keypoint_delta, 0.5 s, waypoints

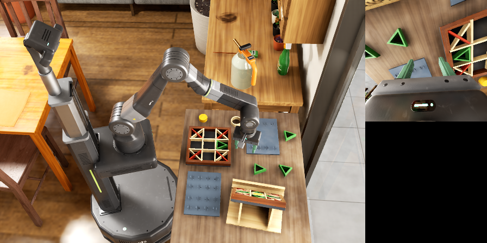R 196 1455 947, 0 100 1, -94 -1 33, 66. Base. Camera 2343, -5 79 61, 100 6 0

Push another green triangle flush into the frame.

R655513423484499470520500529 B500500500
